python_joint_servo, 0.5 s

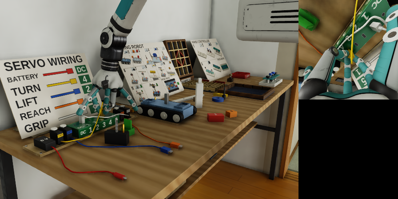R joints -16 67 76 10 29 9, 678 203 58, 11 12 -99, 99 -3 11, 6, tips 0 -9 143, 110 -36 130, 7 15 147, -5 3 142, -111 -36 130. Torso joints 799. Base. Camera -129 661 342, 75 -61 -26, -64 -77 0
arm.servo_j([-0.284, 1.170, 1.330, 0.177, 0.504, 0.153])
arm.gripper.move(0.006)
arm.move_thumb(0.000, -0.009, 0.143)
arm.move_index(0.110, -0.036, 0.130)
arm.move_middle(0.007, 0.015, 0.147)
arm.move_ring(-0.005, 0.003, 0.142)
arm.move_little(-0.111, -0.036, 0.130)
torso.move(0.799)
base.move(0.000, 0.000, 0.000)

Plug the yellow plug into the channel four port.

arm.servo_j([-0.304, 1.173, 1.350, 0.089, 0.459, 0.242])
arm.gripper.move(0.000)
arm.move_thumb(0.000, 0.003, 0.136)
arm.move_index(0.112, -0.036, 0.129)
arm.move_middle(-0.001, -0.002, 0.136)
arm.move_ring(0.001, -0.001, 0.137)
arm.move_little(-0.112, -0.037, 0.129)
